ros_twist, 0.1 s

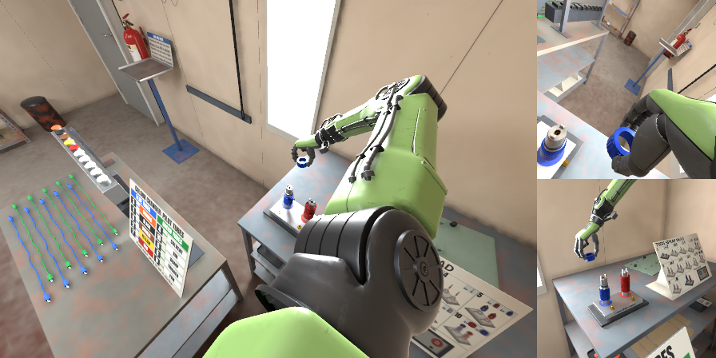R 362 -629 1077, -2 1 -100, 100 -1 -2, 39, tips 15 19 124, 24 72 126, 6 73 126, -10 43 55. Base. Head -52 50. Camera 97 -61 1689, 40 -51 -77, -79 -61 0

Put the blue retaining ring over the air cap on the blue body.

twist: {linear: {x: -0.017, y: 0.127, z: -0.056}, angular: {x: 0.02, y: -0.12, z: 0.44}}
gripper: {position: 0.024}
thumb: {thumb_x: 0.000, thumb_y: 0.000, thumb_z: 0.000}
index: {index_x: 0.000, index_y: 0.000, index_z: 0.000}
middle: {middle_x: 0.000, middle_y: 0.000, middle_z: 0.000}
ring: {ring_x: 0.000, ring_y: 0.000, ring_z: 0.000}
cmd_vel: {linear: {x: 0.000, y: 0.000}, angular: {z: 0.00}}
head: {pan: 0.00, tilt: 0.00}
